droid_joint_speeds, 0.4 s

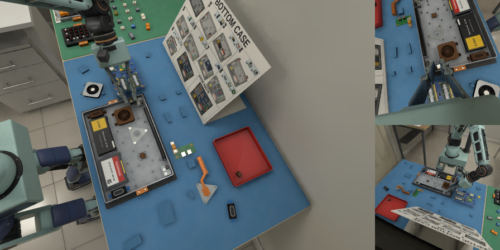R joints -17 32 16 100 -36 73 -37, 463 94 47, -2 -53 -85, -100 5 -1, 17. Torso joints 229. Camera 451 -280 632, 24 30 -92, 89 -45 8

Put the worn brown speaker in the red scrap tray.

[-0.01, -0.15, 0.03, 0.11, 0.05, 0.03, 0.01, 0.64, 0.000]
